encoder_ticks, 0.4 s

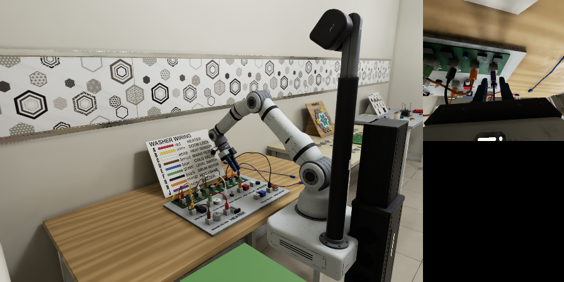R joints 4 45 83 -11 84 164, 564 -81 896, -54 -15 -83, 28 -96 0, 26. Torso joints 455. Base. Camera -384 958 1415, 72 -65 -25, -68 -73 -3
2097,2561,2994,1922,3004,3915,26,455,0,0,2048

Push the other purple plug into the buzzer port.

2092,2435,3071,1897,2934,3785,26,455,0,0,2048
